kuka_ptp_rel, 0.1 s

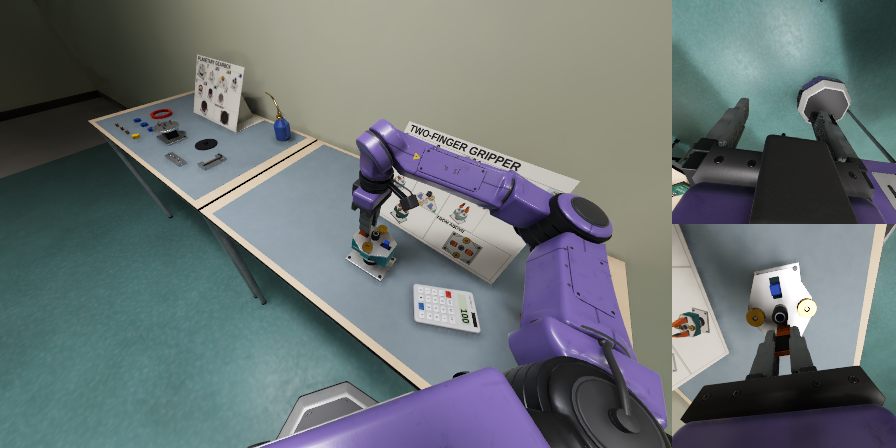R joints 91 52 103 109 49 129 154, 469 -196 941, 0 0 -100, -60 80 0, 19. L joints 163 81 47 96 -2 -164 89, 399 481 1074, 0 0 -100, 0 -100 0, 94. Torso joints 645. Base. Head -15 48. Camera 126 -20 1359, 65 -17 -74, -26 -97 0

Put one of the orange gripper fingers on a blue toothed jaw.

R: PTP_REL {A1 -0.32, A2 0.00, A3 -0.04, A4 -0.03, A5 -0.06, A6 -0.32, A7 0.11}
R: GRIP(0.5)
L: PTP_REL {A1 -0.35, A2 -0.11, A3 0.23, A4 -0.12, A5 -0.25, A6 0.29, A7 -0.29}
